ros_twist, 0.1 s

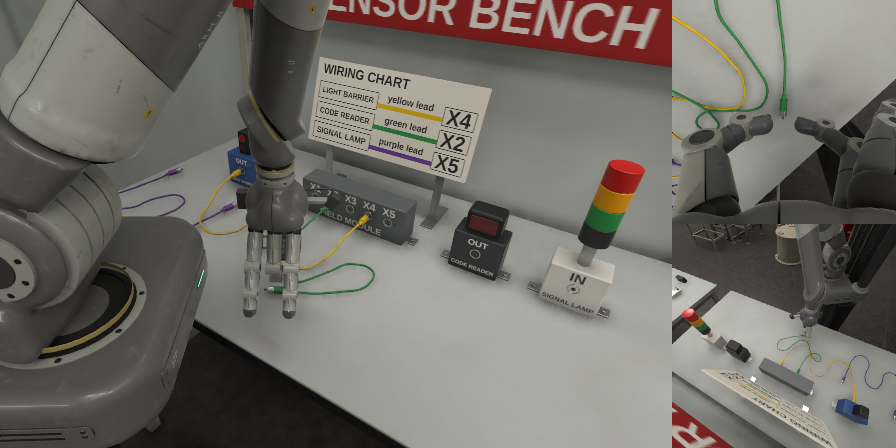R 251 277 71, 0 0 -100, -8 -100 0, 26, tips 0 -26 158, 30 123 159, 0 23 160, -30 125 157. Base. Camera 310 -327 568, 5 83 -56, 100 -4 3

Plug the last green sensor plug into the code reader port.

twist: {linear: {x: 0.008, y: -0.003, z: -0.062}, angular: {x: 0.00, y: 0.00, z: 0.00}}
gripper: {position: 0.026}
thumb: {thumb_x: 0.000, thumb_y: 0.000, thumb_z: 0.000}
index: {index_x: 0.000, index_y: 0.000, index_z: 0.000}
middle: {middle_x: 0.000, middle_y: 0.000, middle_z: 0.000}
ring: {ring_x: 0.000, ring_y: 0.000, ring_z: 0.000}
cmd_vel: {linear: {x: 0.000, y: 0.000}, angular: {z: 0.00}}
